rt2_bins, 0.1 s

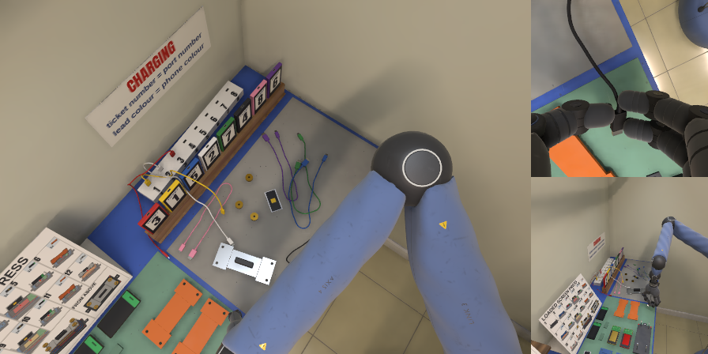R 485 -541 868, 0 0 -100, -21 98 0, 5, tips 0 -16 158, 15 8 161, -15 15 160. Base. Camera 427 -610 1880, -8 -35 -94, -98 19 1

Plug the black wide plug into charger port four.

0 128 128 128 128 128 128 255 128 128 128 128 128 128 128 128 128 128 128 128
